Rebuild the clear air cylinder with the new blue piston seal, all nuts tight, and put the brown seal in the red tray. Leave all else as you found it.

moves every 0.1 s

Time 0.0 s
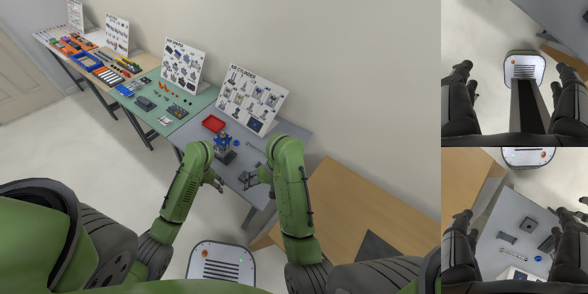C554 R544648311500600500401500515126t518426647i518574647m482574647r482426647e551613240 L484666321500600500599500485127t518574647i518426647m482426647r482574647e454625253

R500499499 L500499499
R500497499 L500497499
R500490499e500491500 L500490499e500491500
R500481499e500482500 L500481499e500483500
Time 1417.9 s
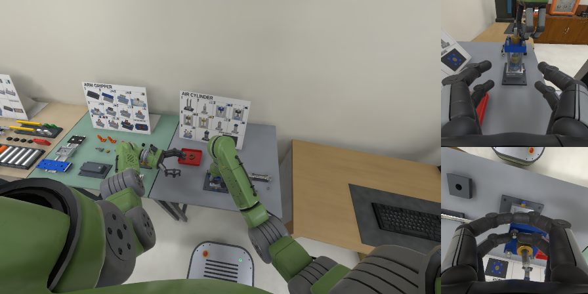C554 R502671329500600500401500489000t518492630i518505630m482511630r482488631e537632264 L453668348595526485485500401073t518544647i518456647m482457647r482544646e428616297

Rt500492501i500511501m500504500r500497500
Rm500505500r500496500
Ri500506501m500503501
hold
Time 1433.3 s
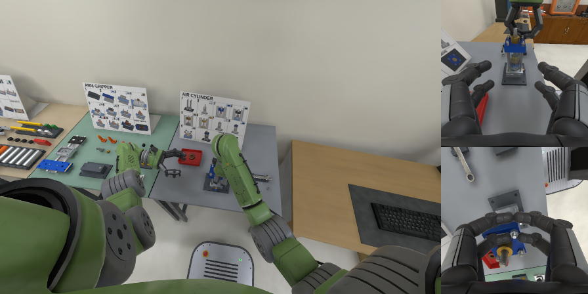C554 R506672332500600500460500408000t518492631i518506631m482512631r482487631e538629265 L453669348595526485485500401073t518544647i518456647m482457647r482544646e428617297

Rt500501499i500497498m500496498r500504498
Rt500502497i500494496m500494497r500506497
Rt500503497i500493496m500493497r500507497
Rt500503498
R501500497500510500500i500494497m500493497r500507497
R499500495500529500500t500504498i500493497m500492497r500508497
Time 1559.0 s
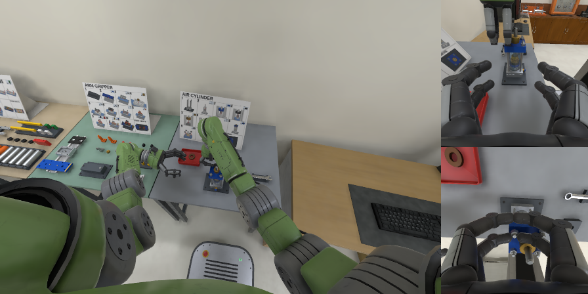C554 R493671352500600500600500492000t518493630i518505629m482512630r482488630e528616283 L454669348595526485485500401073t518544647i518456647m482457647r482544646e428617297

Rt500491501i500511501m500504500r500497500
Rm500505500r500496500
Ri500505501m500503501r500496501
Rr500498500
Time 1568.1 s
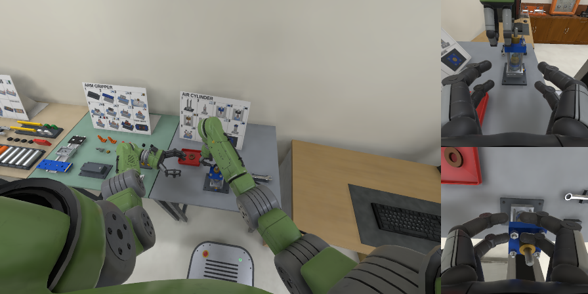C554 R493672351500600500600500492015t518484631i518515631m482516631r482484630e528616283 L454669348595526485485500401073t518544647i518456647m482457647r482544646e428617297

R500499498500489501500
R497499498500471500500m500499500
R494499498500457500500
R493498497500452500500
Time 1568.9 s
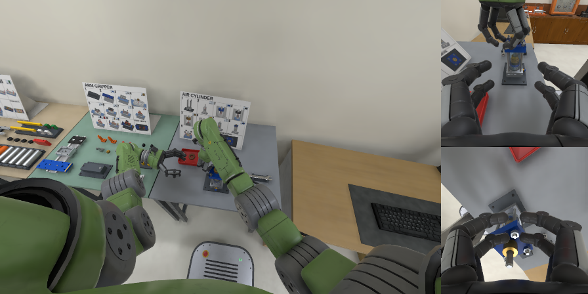C554 R489672350500600500558500581015t518484631i518515631m482515630r482484630e526613282 L454669348595526485485500401073t518544647i518456647m482457647r482544646e428617297

hold
R501499499
hold
Rt500505500i500495500m500495500r500505500
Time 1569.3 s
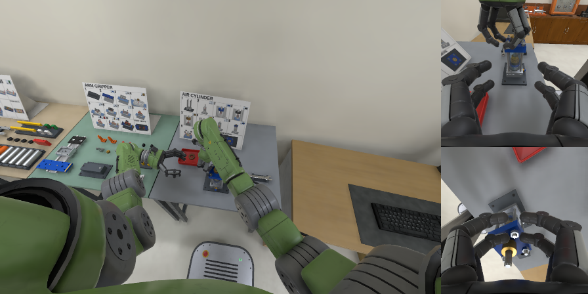C554 R489672350500600500557500582015t518484631i518515631m482515630r482484630e526612282 L454669348595526485485500401073t518544647i518456647m482457647r482544646e428617297

hold
Rt500505500i500495500m500495500
Rt500504500i500495500m500499500r500505500
Rt500503500i500495500m500500499r500499500
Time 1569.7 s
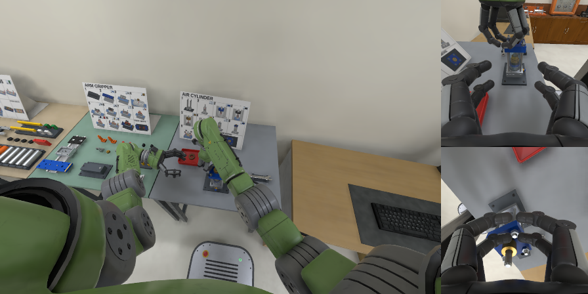C554 R489671350500600500557500582002t518491631i518509631m482512631r482488631e526612282 L454669348595526485485500401073t518544647i518456647m482457647r482544646e428617297

Rt500503500i500495500r500499500
Rt500504500i500496500r500499500
R501500499t500502500i500499500r500501500
Rt500502497i500495496m500495498r500506497
hold
Rt500503497i500494496m500494498r500507497
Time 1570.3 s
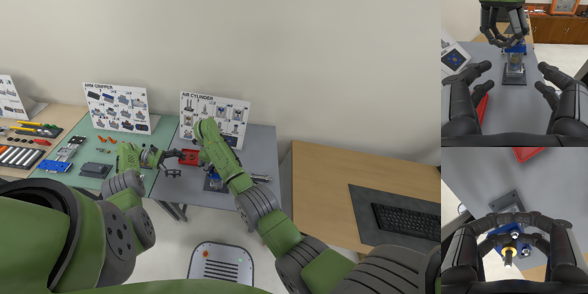C554 R489672350500600500557500582000t518493630i518506630m482512630r482488630e526612282 L454669348595526485485500401073t518544647i518456647m482457647r482544646e428617297

Ri500494497m500493497
R503500500500510500500i500494497r500508497
R505500502500529500500t500504498i500493497m500492496r500509496
R507500503500543500500i500492496m500491496
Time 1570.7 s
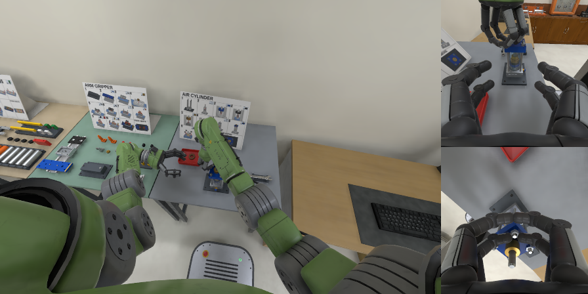C554 R489671350500600500571500571000t518493630i518505630m482512630r482488631e527613282 L454669348595526485485500401073t518544647i518456647m482457647r482544646e428617297

R508500503500548500500t500505497m500490495r500510495
R508500502500548500500t500506497i500491495m500489495r500511494
R509500500500549500500i500490494m500489494r500512494
R508500500501538499500t500507496m500488493r500513493
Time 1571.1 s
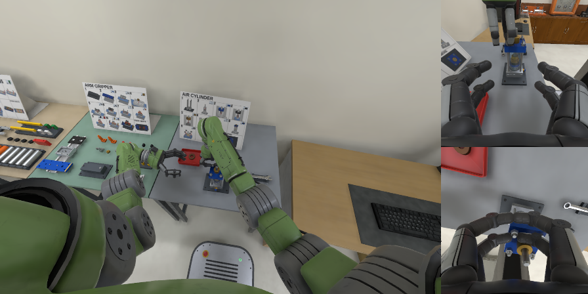C554 R492671351500600500600500502000t518493630i518504630m482511631r482488631e528615283 L454669348595526485485500401073t518544647i518456647m482457647r482544646e428617297

R505500499501520499500i500489493m500487493r500514492
Rt500508495i500488492m500487492
R502500499500500500500i500487492m500486492r500515491
Ri500487491m500485491r500516491
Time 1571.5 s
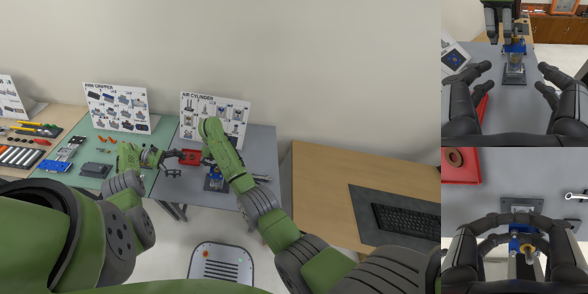C554 R493671352500600500600500491000t518493630i518505630m482511631r482488631e528616283 L454669348595526485485500401073t518544647i518456647m482457647r482544646e428617297

Rt500507495i500489492m500487492r500515491
Rt500501498i500497497m500493496r500508496
Rt500494500i500507500m500501499r500500499
Rt500491501i500511501m500504500r500497500
Rm500505500r500496499
Rr500496500
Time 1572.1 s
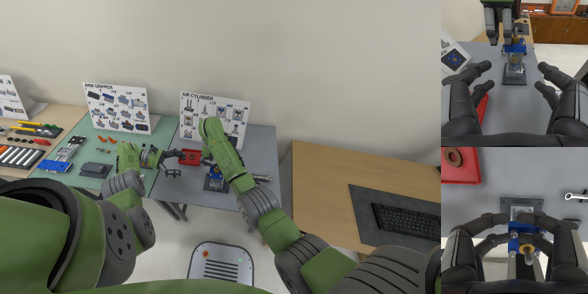C554 R493672351500600500600500492011t518486630i518513630m482514630r482486630e528616283 L454669348595526485485500401073t518544647i518456647m482457647r482544646e428617297

Rm500502500r500498500
hold
R498499498500489500500r500501500
R496499498500471500500
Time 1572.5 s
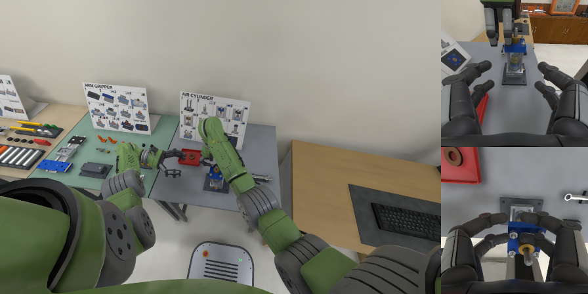C554 R493672351500600500600500497015t518484631i518515631m482516630r482484630e528616283 L454669348595526485485500401073t518544647i518456647m482457647r482544646e428617297

R494499498500457501500
R494499497500452501500
R495499495500451500500
R496499494501452500500
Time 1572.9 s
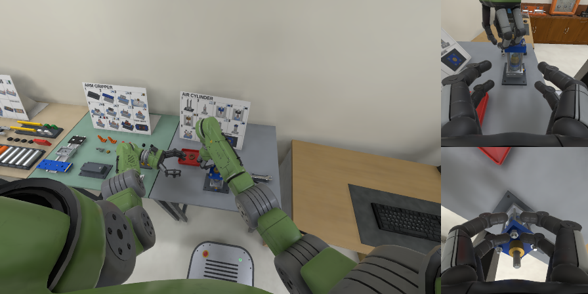C554 R490672351500600500586500551015t518484631i518515631m482516630r482485630e527613283 L454669348595526485485500401073t518544647i518456647m482457647r482544646e428617297

R497500494500462500500
R498499496500480500500
R500499498
hold
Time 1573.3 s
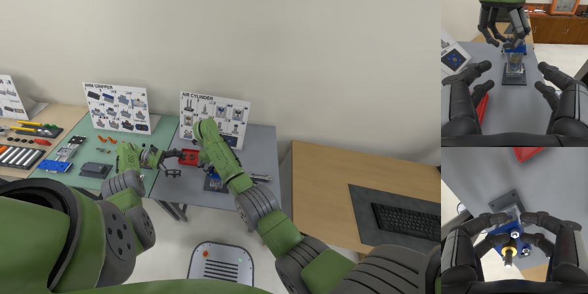C554 R489672350500600500556500583015t518484631i518515631m482516630r482485630e526612282 L454669348595526485485500401073t518544647i518456647m482457647r482544646e428617297

hold
Rt500505500i500495500m500495500r500505500
hold
R500499499t500505500i500495500m500495500
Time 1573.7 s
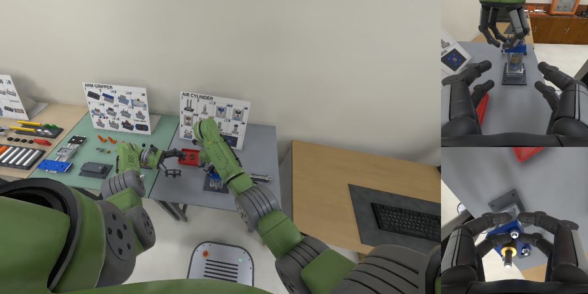C554 R489672349500600500557500582009t518488631i518512631m482513631r482487631e526613282 L454669348595526485485500401073t518544647i518456647m482457647r482544646e428617297

Rt500504500i500495500m500495500r500499500
Rt500503500i500495500m500500499r500499500
Rt500503500i500495500m500501500
Rt500504500i500496500m500501500
